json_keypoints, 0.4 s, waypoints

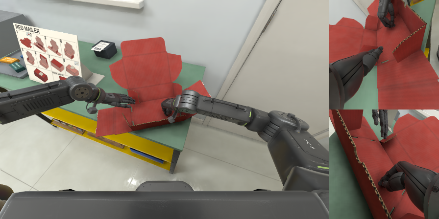R 461 -12 773, 1 0 -100, 75 66 1, 0, tips 11 43 101, 17 37 103, 3 41 103, -10 42 102, -24 44 92. L 462 223 800, -6 9 -99, -57 81 10, 25, tips 46 -87 62, 22 -121 81, 4 -129 86, -15 -122 82, -34 -105 70. Base. Head 0 54. Camera 124 1 1283, 58 0 -81, 0 -100 0
{"right": {"points": [460.3, -11.9, 893.0, 453.8, -18.2, 772.9, 468.8, -5.0, 773.1], "thumb": [11.1, 43.1, 101.1], "index": [17.5, 36.7, 103.4], "middle": [3.0, 40.7, 103.5], "ring": [-10.2, 41.7, 102.2], "little": [-23.5, 43.7, 91.6]}, "left": {"points": [468.8, 212.6, 919.2, 449.0, 241.3, 802.2, 474.7, 204.6, 797.5], "thumb": [46.4, -87.1, 62.4], "index": [22.4, -120.5, 81.2], "middle": [4.0, -129.0, 85.6], "ring": [-14.8, -121.8, 81.9], "little": [-34.1, -104.7, 69.8]}, "base": [0.0, 0.0, 0.000], "head": [-0.001, 0.949]}

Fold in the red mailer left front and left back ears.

{"right": {"points": [460.2, -12.4, 884.5, 452.7, -19.0, 764.5, 467.7, -5.8, 764.5], "thumb": [17.8, 69.3, 83.0], "index": [15.8, 21.9, 93.9], "middle": [4.4, 32.1, 99.3], "ring": [-10.2, 42.4, 102.2], "little": [-23.4, 44.4, 91.6]}, "left": {"points": [461.6, 249.7, 916.2, 445.2, 275.6, 798.1, 468.7, 237.2, 795.0], "thumb": [46.5, -87.2, 62.3], "index": [22.3, -120.6, 81.1], "middle": [4.3, -129.2, 84.3], "ring": [-15.4, -122.6, 81.2], "little": [-34.1, -104.9, 69.9]}, "head": [-0.003, 0.948]}
